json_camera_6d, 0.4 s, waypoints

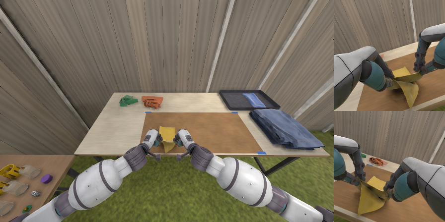R 62 193 735, -34 40 85, 0 -91 42, 0, tips 19 48 154, 32 59 154, 6 61 154. L -47 193 736, 34 39 85, 1 91 -42, 0, tips 18 -48 153, 30 -63 155, 6 -64 154. Base. Head 0 42. Camera 1550, 0 -74 -67
{"right": {"position": [0.062, 0.193, 0.735], "rotation": [-0.939, -0.149, -0.311, 0.004, -0.906, 0.422], "gripper": 0.000, "thumb": [0.019, 0.048, 0.154], "index": [0.032, 0.059, 0.154], "middle": [0.006, 0.061, 0.154]}, "left": {"position": [-0.047, 0.193, 0.736], "rotation": [0.939, -0.150, -0.310, 0.006, 0.908, -0.420], "gripper": 0.000, "thumb": [0.018, -0.048, 0.153], "index": [0.030, -0.063, 0.155], "middle": [0.006, -0.064, 0.154]}, "base": [0.000, 0.000, 0.000], "head": [-0.001, 0.732]}

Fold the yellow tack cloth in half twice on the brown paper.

{"right": {"position": [0.063, 0.224, 0.712], "rotation": [-0.940, -0.091, -0.330, 0.000, -0.964, 0.266], "gripper": 0.000, "thumb": [0.024, 0.075, 0.143], "index": [0.028, 0.043, 0.146], "middle": [0.007, 0.053, 0.150]}, "left": {"position": [-0.048, 0.224, 0.714], "rotation": [0.939, -0.087, -0.332, -0.005, 0.964, -0.265], "gripper": 0.000, "thumb": [0.024, -0.075, 0.143], "index": [0.029, -0.044, 0.147], "middle": [0.007, -0.057, 0.151]}, "base": [0.000, 0.000, 0.000], "head": [-0.001, 0.731]}
